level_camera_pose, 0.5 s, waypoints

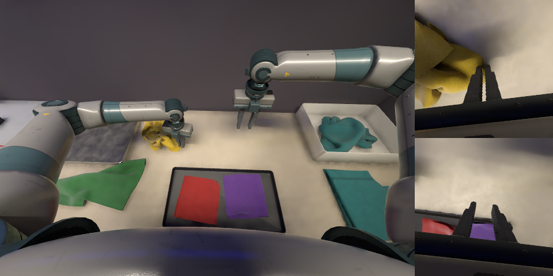R 156 487 398, 0 100 0, 100 0 -4, 36. L -137 672 417, -2 100 1, 98 2 -21, 7. Base. Camera 685, 0 82 57, 100 0 0
R539622350500600500600500496036 L466668354498600501598502479007 B500500500

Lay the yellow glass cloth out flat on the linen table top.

L466663354498600500598502479002 B501501500
